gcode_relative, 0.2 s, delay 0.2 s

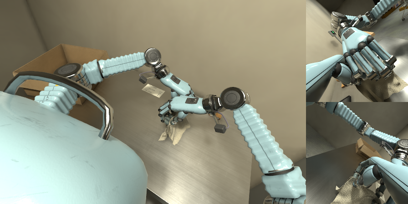R 509 5 1018, 0 0 -100, -9 100 0, 1, tips 16 83 124, 25 100 127, 6 102 127, -11 99 123, -27 101 107. L 596 6 1020, 0 -1 -100, -9 100 -1, 2, tips 17 -82 124, 24 -100 127, 6 -101 127, -11 -98 122, -27 -100 107. Camera 135 -91 1462, 66 33 -68, 51 -85 9

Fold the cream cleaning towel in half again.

T1 G91 G1 X-2.0 Y22.9 Z11.8 A0.0 B0.0 C0.0 S0.0
T2 G91 G1 X-1.7 Y22.4 Z12.1 A0.0 B0.0 C0.0 S0.0
